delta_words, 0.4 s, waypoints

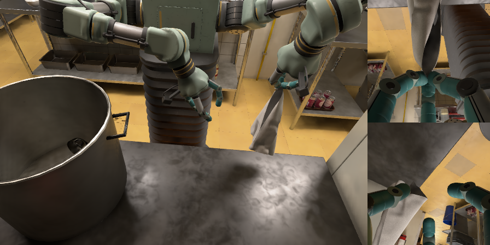R 90 467 541, 49 87 -4, 9 0 100, 55, tips 0 -35 147, 31 18 147, -31 18 146. L 273 348 520, 4 91 42, -92 20 -35, 0, tips 0 6 146, 6 -5 146, -4 -3 147. Camera 693, 2 70 72, 100 -3 0

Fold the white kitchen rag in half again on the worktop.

R open 1t500500500i500500500m500500500 L right 0 open 45t500471479i467520467m535521463
